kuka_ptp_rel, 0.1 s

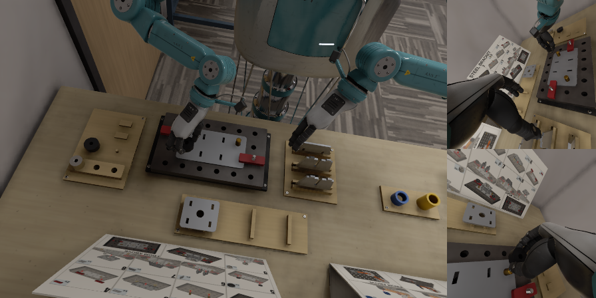R joints 22 46 -55 121 5 -96 95, 379 -268 113, 0 -1 -100, 78 -63 1, 32, tips 15 24 124, 22 69 125, 4 71 125. L joints 55 35 -81 128 31 -73 51, 347 32 198, 0 0 -100, -76 65 0, 83, tips 15 2 125, 24 -96 125, 7 -96 125. Torso joints 474. Base. Camera 766 -187 800, -49 2 -87, -12 99 10

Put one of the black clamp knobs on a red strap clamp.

R: PTP_REL {A1 1.26, A2 -2.71, A3 -2.45, A4 0.02, A5 -0.82, A6 -0.37, A7 -1.61}
R: GRIP(16.7)
L: GRIP(83.2)
